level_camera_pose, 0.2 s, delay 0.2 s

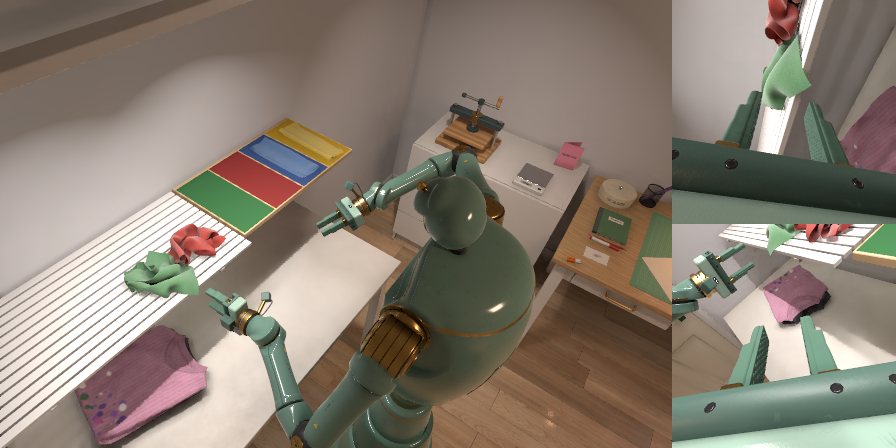R 42 1054 1039, -84 35 -41, -36 20 91, 33. L -261 1113 797, -81 10 58, 8 99 -6, 44. Base. Camera 2302, 5 70 71, 100 -8 0
R510763510416535459464520591033 L435778449419510558508599494044 B500500500

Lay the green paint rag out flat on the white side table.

R514769513418534454452502588033 L435786450419510558508599494044
